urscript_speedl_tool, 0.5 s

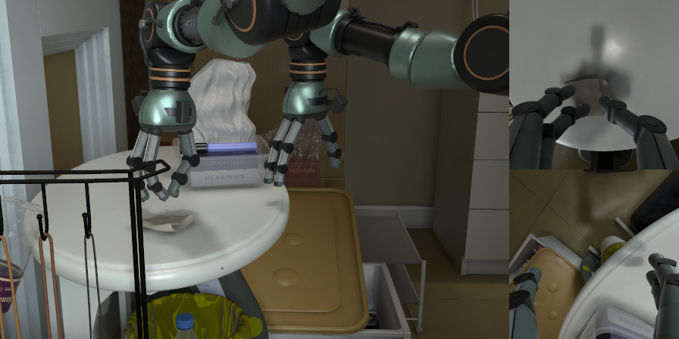R 85 273 1003, 0 100 0, -75 0 -67, 126, tips 0 -75 146, 12 74 147, -12 74 147. L -133 271 886, -6 99 -9, 73 10 67, 18, tips 0 14 146, 12 -31 151, -12 -12 147. Camera 973, 0 27 96, 100 0 0

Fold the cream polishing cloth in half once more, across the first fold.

speedl(in_tool([0.000, 0.000, 0.000, 0.00, 0.00, 0.00]), a=5) # right
rq_move(0) # right
set_thumb([0.000, 0.000, 0.000]) # right
set_index([0.000, 0.000, 0.000]) # right
set_middle([0.000, 0.000, 0.000]) # right
speedl(in_tool([0.001, 0.006, 0.014, 0.02, 0.01, -0.24]), a=5) # left
rq_move(206) # left
set_thumb([0.000, 0.000, 0.000]) # left
set_index([0.000, -0.018, 0.001]) # left
set_middle([0.000, 0.000, 0.000]) # left
